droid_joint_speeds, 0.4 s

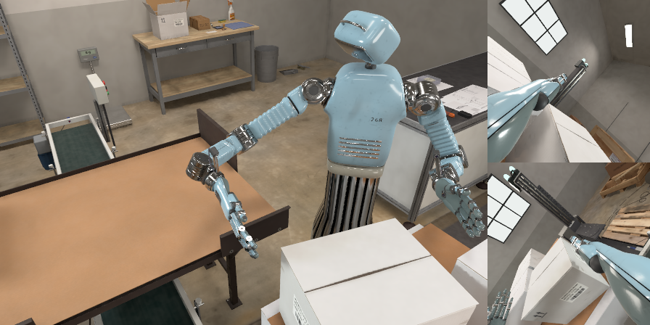R joints 31 53 -2 68 116 -75 31, 557 -266 340, -31 95 -8, 90 27 -33, 54, tips 57 141 61, 29 204 87, 5 218 92, -19 206 88, -44 175 77. L joints -14 34 -5 135 -9 -17 118, 453 179 352, 51 -86 -4, -84 -48 -26, 55, tips 57 -140 61, 29 -204 87, 4 -218 92, -20 -206 88, -45 -177 74. Torso joints 658. Camera 1292 -109 997, -80 -23 -55, -25 97 -3

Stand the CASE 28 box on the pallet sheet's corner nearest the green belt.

done
